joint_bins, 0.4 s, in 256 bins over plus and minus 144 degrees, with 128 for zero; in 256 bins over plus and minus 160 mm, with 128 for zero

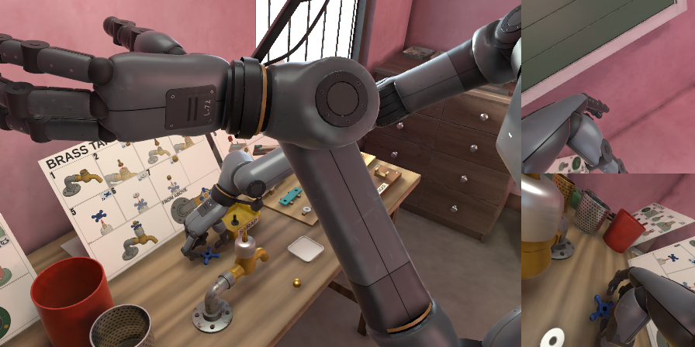R joints 42 33 -59 62 63 -32 -8, 661 -151 16, 0 0 -100, 78 62 0, 24, tips 17 18 108, 26 73 109, 6 44 75, -13 40 66. L joints 26 13 -8 123 -33 -60 128, 621 245 624, 93 -33 17, -33 -94 -2, 96, tips 17 13 122, 29 -106 123, 6 -107 125, -18 -107 121. Torso joints 784. Base. Camera 408 544 721, 14 -82 -55, -98 -17 0

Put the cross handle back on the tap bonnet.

128 127 128 127 128 129 127 56 128 129 128 128 129 129 128 128 128 128 128 128 128 128 128 128 128 128 128 255 128 128 128 128 128 128 128 128 128 128 128 128 128 128 128 128
